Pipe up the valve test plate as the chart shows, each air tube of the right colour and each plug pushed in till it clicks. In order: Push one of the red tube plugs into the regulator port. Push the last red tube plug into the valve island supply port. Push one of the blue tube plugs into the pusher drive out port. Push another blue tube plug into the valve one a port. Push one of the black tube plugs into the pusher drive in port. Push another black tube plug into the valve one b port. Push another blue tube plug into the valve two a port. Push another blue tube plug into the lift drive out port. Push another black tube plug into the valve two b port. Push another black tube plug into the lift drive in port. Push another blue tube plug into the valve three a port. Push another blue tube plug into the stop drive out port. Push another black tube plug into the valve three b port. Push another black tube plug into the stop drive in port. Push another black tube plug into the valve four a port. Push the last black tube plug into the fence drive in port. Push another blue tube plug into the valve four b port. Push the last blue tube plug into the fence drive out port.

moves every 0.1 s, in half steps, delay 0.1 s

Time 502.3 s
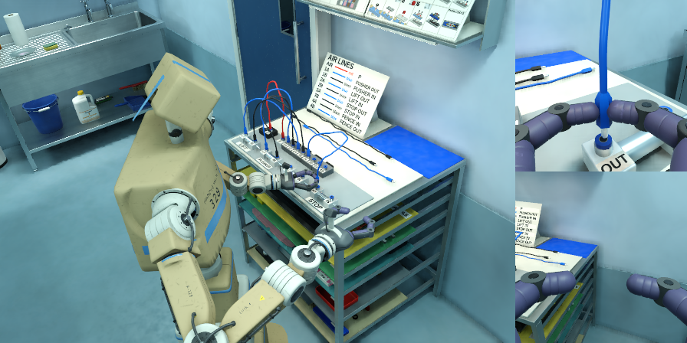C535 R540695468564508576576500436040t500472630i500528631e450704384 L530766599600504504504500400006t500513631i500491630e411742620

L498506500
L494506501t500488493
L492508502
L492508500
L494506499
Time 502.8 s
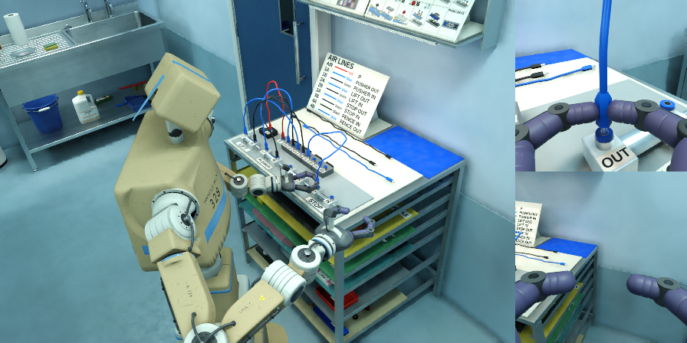C535 R540695468564508576576500436040t500472630i500528631e450704384 L530768599600504504504501400006t500513631i500491630e412743619

L494506499
hold
hold
hold
hold
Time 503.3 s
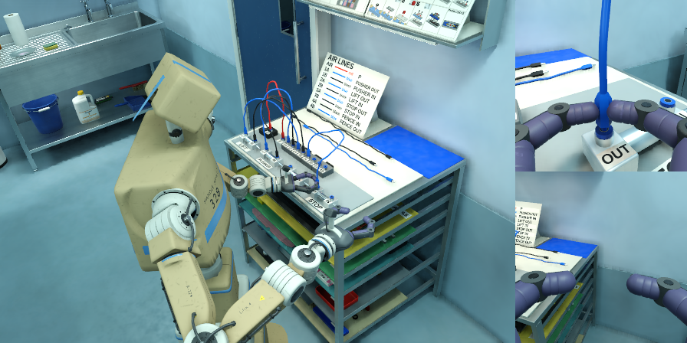C535 R540695468564508576576500436040t500472630i500528631e450704384 L530768599600504504504501400006t500513631i500491630e412743618

hold
hold
hold
L496500501t500488492
L496502501t500487491i500520484
L496506501
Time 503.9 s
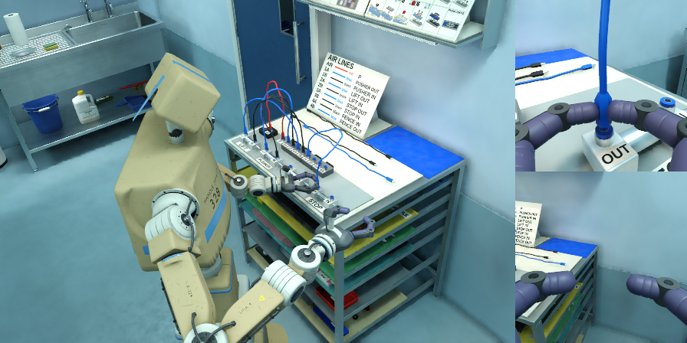C535 R540695468564508576576500436040t500472630i500528631e450704384 L530768599600504504504501400006t500513631i500491630e412743618

L496512501
L496518501
L496520499
L496518499
hold
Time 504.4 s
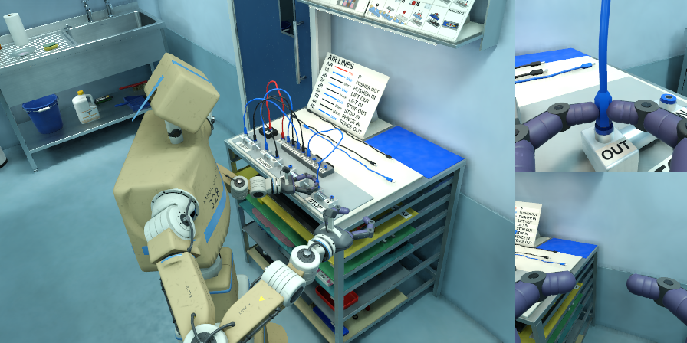C535 R539695468564508576576500436040t500472630i500528631e450704384 L530770599600504504504500400006t500513631i500490630e412743617

L496508501
L496506501
hold
hold
L496502501t500491494i500516489
L497498503t500493496i500513492
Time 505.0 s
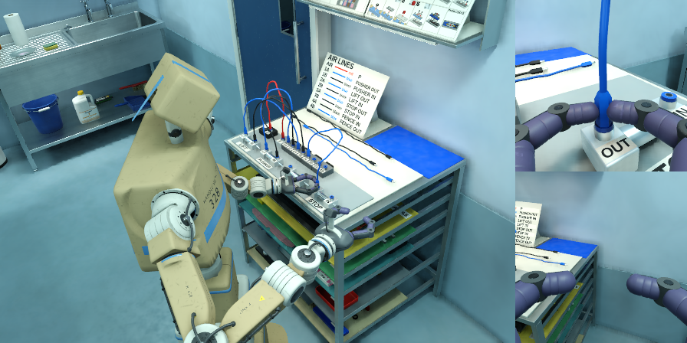C535 R540695468564508576576500436040t500472630i500528631e450704384 L530770599600504504504500400006t500513631i500490630e412743618

L497496503t500495497i500510494
L496494501t500496498i500508495
Lt500497498i500506496
Li500505496
Lt500498498
Li500504497
Lt500498499i500503498
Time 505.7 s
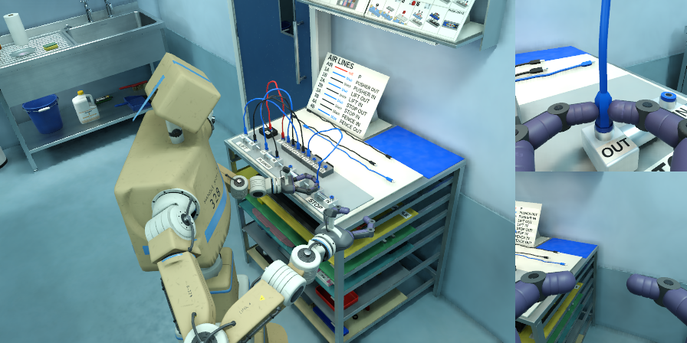C535 R540695468564508576576500436040t500472630i500528631e450704384 L530770599600505504504501400007t500514631i500490630e412743618

Lt500499500i500501500
Lt500501500i500499500
Lt500503500i500497500
Lt500505500i500494500
Lt500508500i500490500
L498498502t500505499i500492500
Lt500502499
hold
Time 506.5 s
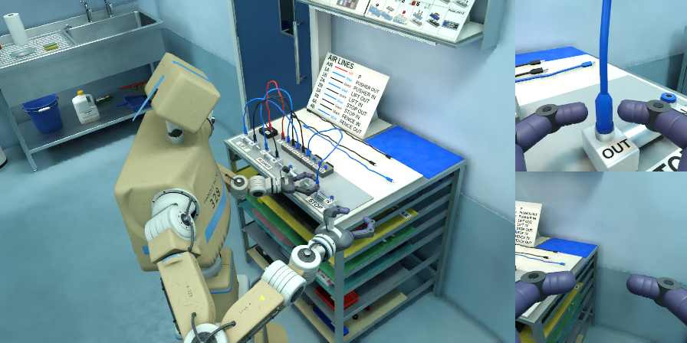C535 R540695468564508576576500436040t500472630i500528631e450704384 L530770600600505504504501400024t500521630i500481630e412743618

hold
hold
L496496501500502498500
L492494502499504494500
L484490502499510488500
L478484501501516485500
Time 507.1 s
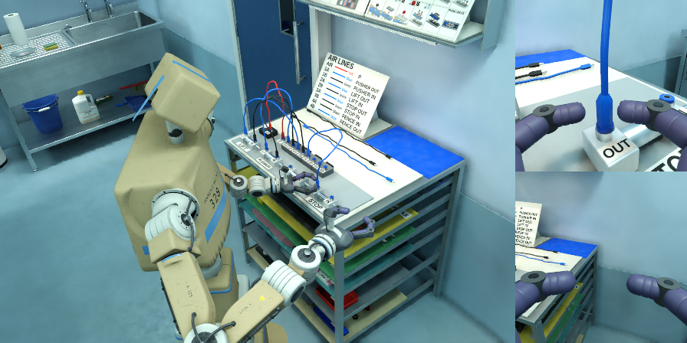C535 R540695468564508576576500436040t500472630i500528631e450704384 L529769600600503502502500400025t500521630i500480630e411743619

L482488502500512490500e484496500
Le473510463
L498498500e470516441
Le475516436
Le481516433
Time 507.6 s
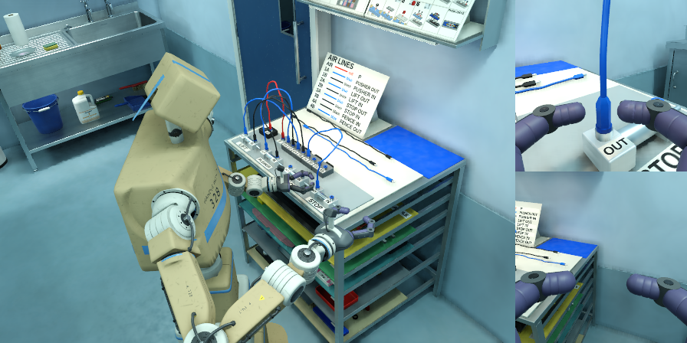C535 R540695468564508576576500436040t500472630i500528631e450704384 L526767599600496495495500400025t500521630i500480630e405743614

Le489516433
Le497514431
Le505512431
Le513512429
Le520510432
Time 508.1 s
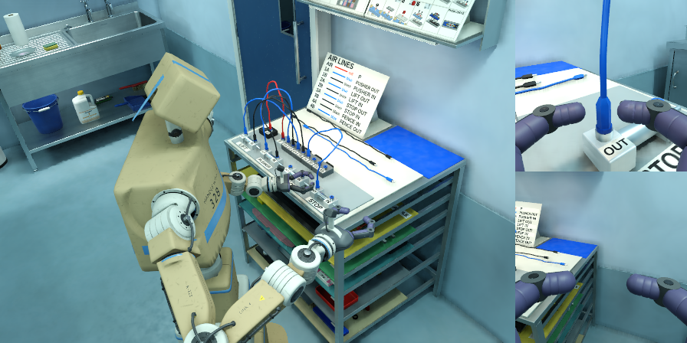C535 R540695468564508576576500436040t500472630i500528631e450704384 L526767599600496495495500400025t500521630i500480630e403747595

L486472501501506494500t500508501i500492500e506502456
L463430500499514486500
L459396501498516484500
L474378504497514486500t500502500
L491372506498510490500
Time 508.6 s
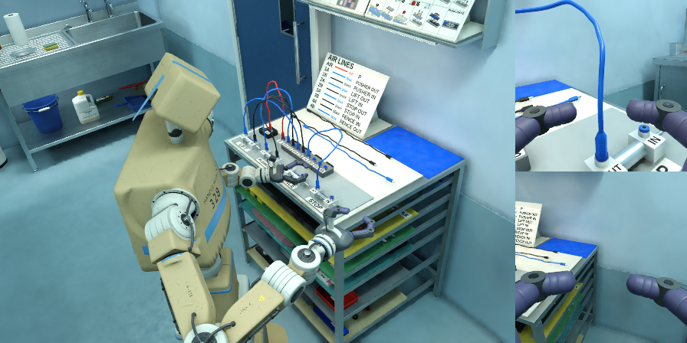C535 R539695468564508576577500436040t500472630i500528631e450704384 L520751599598488487487500401039t500528631i500473631e400746587

L499370504498510490500
L501372504498510490500
L500370502498514492500
L498372502498518492500
L499376504499522494500
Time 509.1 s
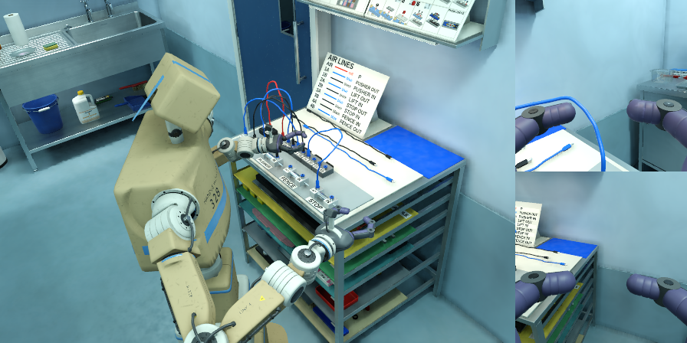C535 R540695468564508576577500436040t500472630i500528631e450704384 L520717599595481477476500403040t500529631i500472631e400745598

L510394490500530498500
L529422463501542504500
L548454438504546509500
L564476418509544514500e637466572
L569486405512540516500e649464544
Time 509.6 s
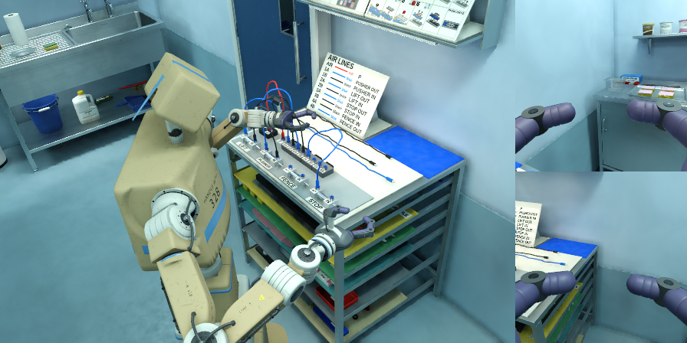C535 R540695468564508576576500435040t500472630i500528631e450704384 L528696588583486446445500416040t500529631i500472631e419739628

L566488399514536517500e648452528
L556488410517530519500
L540488434518524516500
L522492462515516513500
L507496484508508506500
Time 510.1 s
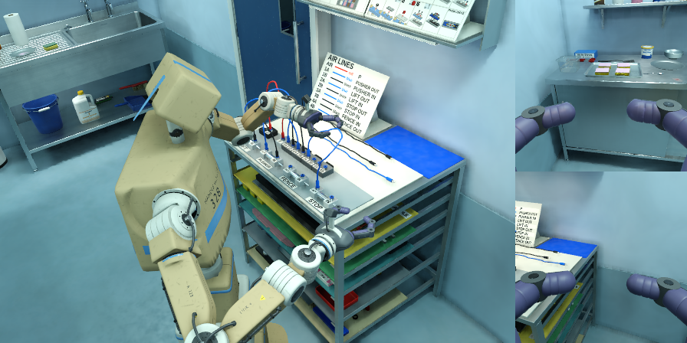C535 R540695468564508576576500436040t500472630i500528631e450704384 L542694566566506425425500434040t500529631i500472631e455726636

hold
hold
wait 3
L498496498
hold
L496498499
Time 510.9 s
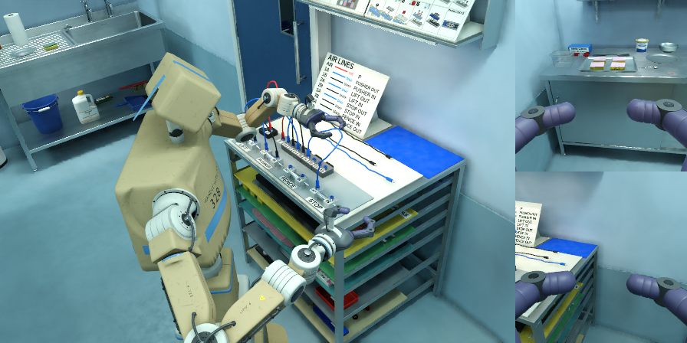C535 R540695468564508576576500436040t500472630i500528631e450704384 L543694565564508424423500436040t500529631i500472631e459723636

hold
hold
hold
B501499505
B501499514
B502498524
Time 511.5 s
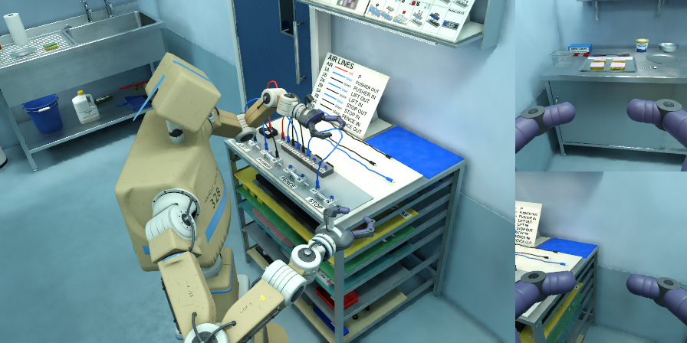C535 R540695469564508577577500436040t500472630i500528631e451704384 L542694565565508424424500435040t500529631i500472631e458723636

B503498534
B504497542
B505496551
B506496559
B506496565
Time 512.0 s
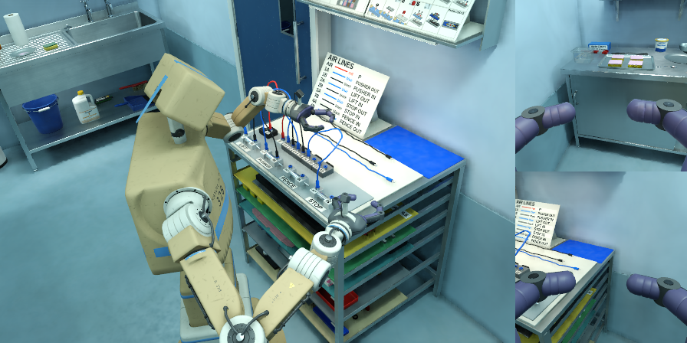C535 R546695482555508583584500445040t500472630i500528631e470704388 L538694578573508432432500427040t500529631i500472631e444723639

B507495570
B507494575
B507494579
B508495582
B508495582
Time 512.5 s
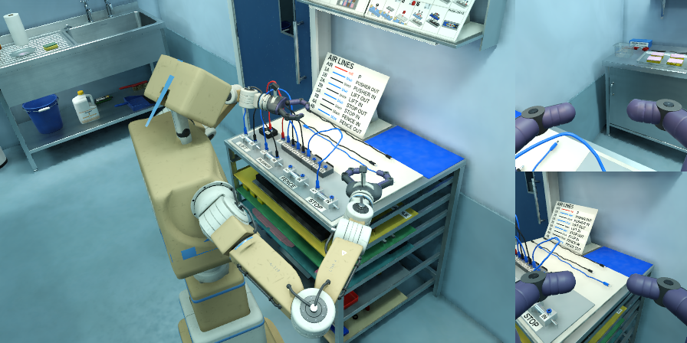C535 R556695516528508596596500472040t500472630i500528631e507704403 L520694606589508456456500410040t500529631i500472631e415723638

B508494580
B508494579
B507495576
B507495572
B506496564
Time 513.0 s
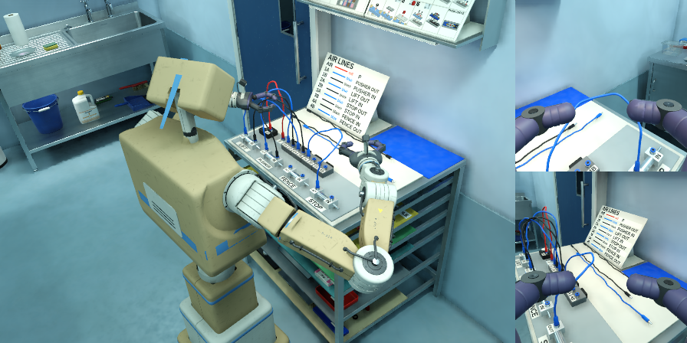C535 R555695554499508600600500501040t500472630i500528631e541704431 L494694628598508484484500401040t500529631i500472631e384723628

B505496558
B505496550
B504497542
B503498532
B502498522
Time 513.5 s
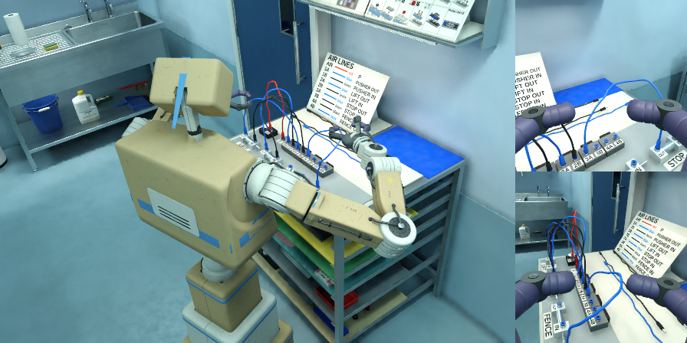C535 R547695578478508597598500522040t500472630i500528631e560704456 L472694639600508505505500400040t500529631i500472631e365723616

B501499512
B500499506
B501498509
B501497517
B502495527
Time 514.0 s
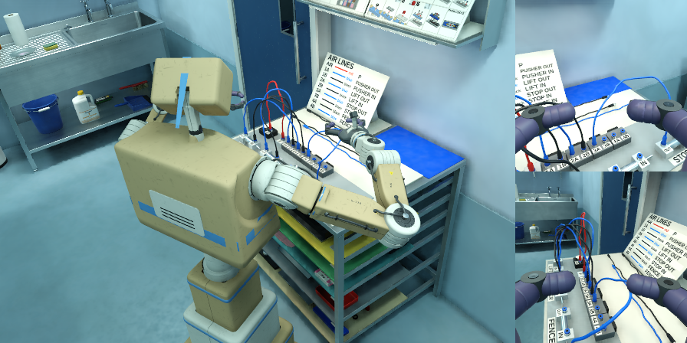C535 R544695584473508596596500527040t500472630i500528631e564704462 L466694641599508510510500401040t500529631i500472631e360723612

B503492537
B504490546
B504489554
B505488561
B505487567
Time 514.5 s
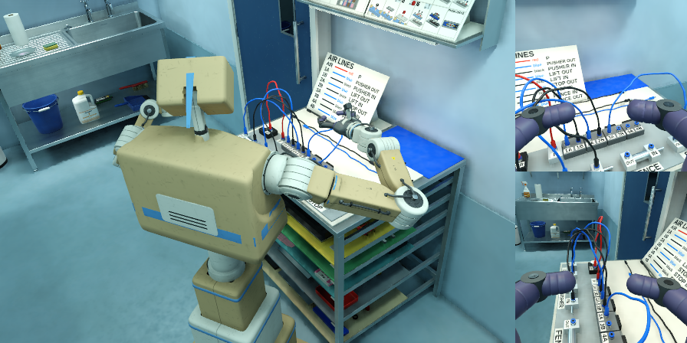C535 R538695599459508591591500541040t500472630i500528631e575704481 L452694643597508525525500403040t500529631i500472631e351723599

B506485574
B507484578
B507484579
B506484581
B506484581
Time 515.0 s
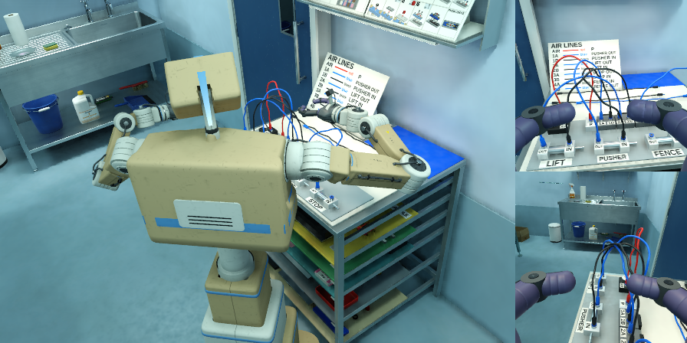C535 R519695622436508576577500564040t500472630i500528631e587704519 L425694641586508550550500414040t500529631i500472631e340723571

B507484580
B507485576
L500498500 B506486573
B506487568
B505488562
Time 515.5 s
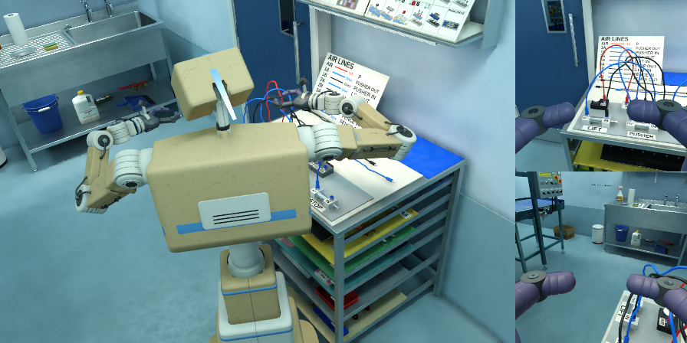C535 R493695640416508554555500584040t500472630i500528631e588704561 L397694631568508573573500432040t500529631i500472631e336723539

B504488556
B503490546
B503492539
B503495529
B502496519
